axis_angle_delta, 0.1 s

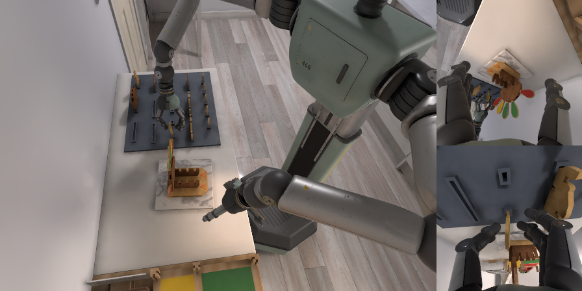R 476 -363 74, 15 34 -93, -90 43 1, 28, tips 0 -25 145, 23 35 147, 0 21 147, -23 34 147. L 504 84 184, 10 -41 -91, 97 24 0, 126, tips 0 76 145, 23 -74 147, 0 -74 147, -23 -74 147. Base. Camera 725 344 954, -34 -48 -81, -84 53 4

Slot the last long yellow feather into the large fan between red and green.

right position: -0.1 0.1 -0.9; rotation: -0.32 -0.59 -0.74 0.2; gripper: 2.8; thumb: 0.0 0.0 0.0; index: 0.0 0.0 0.0; middle: 0.0 0.0 -0.1; ring: 0.0 0.0 0.0
left position: -0.1 0.0 0.0
base: 0.0 0.0 0.0
